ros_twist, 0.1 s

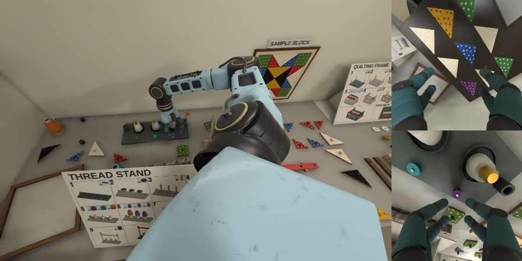R 369 -413 61, -23 11 -97, -39 -92 -2, 29, tips 18 -22 131, 19 23 131, -19 22 131, -19 -22 131. L 434 315 313, 0 0 -100, 13 99 0, 80, tips 18 48 131, 19 -48 131, -19 -49 131, -19 48 131. Base. Head -64 52. Camera 87 -68 634, 27 -55 -79, -90 -44 0

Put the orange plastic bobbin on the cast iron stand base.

right_twist: {linear: {x: 0.001, y: -0.032, z: 0.093}, angular: {x: -0.01, y: -0.01, z: 0.26}}
right_gripper: {position: 0.029}
right_thumb: {thumb_x: 0.000, thumb_y: 0.000, thumb_z: 0.000}
right_index: {index_x: 0.000, index_y: 0.000, index_z: 0.000}
right_middle: {middle_x: 0.000, middle_y: 0.000, middle_z: 0.000}
right_ring: {ring_x: 0.000, ring_y: 0.000, ring_z: 0.000}
left_twist: {linear: {x: 0.000, y: 0.000, z: 0.000}, angular: {x: 0.00, y: 0.00, z: 0.00}}
left_gripper: {position: 0.081}
left_thumb: {thumb_x: 0.000, thumb_y: 0.000, thumb_z: 0.000}
left_index: {index_x: 0.000, index_y: 0.000, index_z: 0.000}
left_middle: {middle_x: 0.000, middle_y: 0.000, middle_z: 0.000}
left_ring: {ring_x: 0.000, ring_y: 0.000, ring_z: 0.000}
cmd_vel: {linear: {x: 0.000, y: 0.000}, angular: {z: 0.00}}
head: {pan: 0.00, tilt: 0.00}
